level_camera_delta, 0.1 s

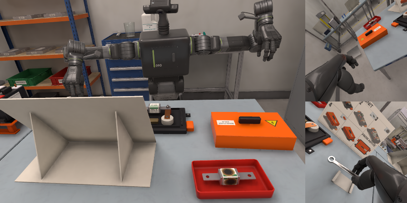R -354 369 802, -1 100 -2, -3 -2 -100, 9, tips 16 37 123, 23 61 125, 6 61 125, -10 42 56, -22 42 51. L 489 274 903, 0 100 0, 1 0 100, 58, tips 15 -10 124, 24 -83 125, 7 -83 125, -10 -41 66, -21 -39 59. Base. Camera 467, -4 46 89, 100 8 0

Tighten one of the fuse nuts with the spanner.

R552496473498485501491t502515494i499492497m500491496r500500500l500500500 L500500499500500500501t500500500i500500500m500500500r500500500l500500500 B500500500
